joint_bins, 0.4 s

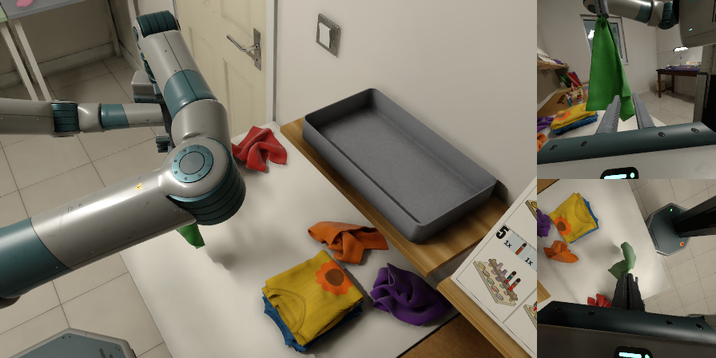R joints 106 22 -85 102 -73 97 -153, 549 -42 421, 0 0 -100, -82 57 0, 2. L joints 45 26 -47 67 135 -91 89, 564 49 216, -46 -89 -3, -89 46 0, 29. Torso joints 782. Base. Camera 300 -798 1115, 37 58 -73, 84 -54 0

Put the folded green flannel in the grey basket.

128 128 128 128 128 128 128 0 132 116 124 119 125 122 126 57 128 128 128 128
